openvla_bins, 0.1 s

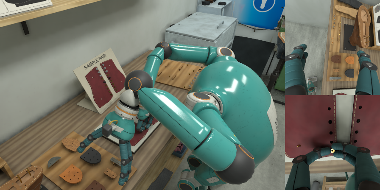R 10 170 1078, 1 81 58, 56 -49 67, 3, tips 0 -12 130, 12 6 130, -12 9 132. L -108 182 572, -42 89 16, -84 -45 31, 126, tips 0 75 145, 12 -74 147, -12 -74 147. Base. Camera 1611, 0 -81 -58

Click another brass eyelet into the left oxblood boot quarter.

128 128 128 128 128 128 7 128 126 129 128 129 128 128 131 129 128 128 128 128 128 128 255 128 128 128 128 128 128 128 128 128 128 128 128
